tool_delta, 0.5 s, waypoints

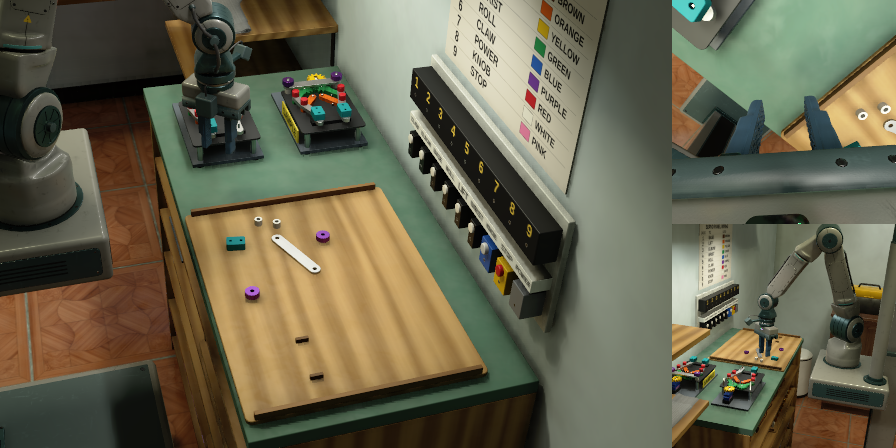R -179 930 1460, 0 100 0, 92 0 -40, 37. Base. Camera 1038, 2 60 80, 100 -3 0

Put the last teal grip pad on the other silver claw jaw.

R391585528500500594500 B500500500
